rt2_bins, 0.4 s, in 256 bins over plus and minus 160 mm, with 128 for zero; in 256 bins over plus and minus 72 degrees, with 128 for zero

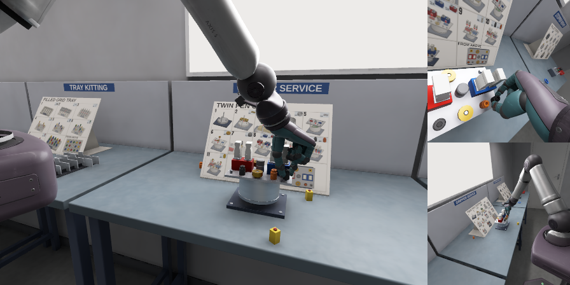R 561 -272 117, 0 1 -100, 87 -49 0, 4, tips 15 34 124, 16 59 125, 6 45 63, -10 43 56, -22 41 51. Base. Camera 38 -441 311, 78 59 -23, 60 -80 1

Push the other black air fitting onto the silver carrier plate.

0 128 128 127 128 128 128 231 127 112 132 126 143 133 128 128 128 128 128 128 128 128 128 128 128 128
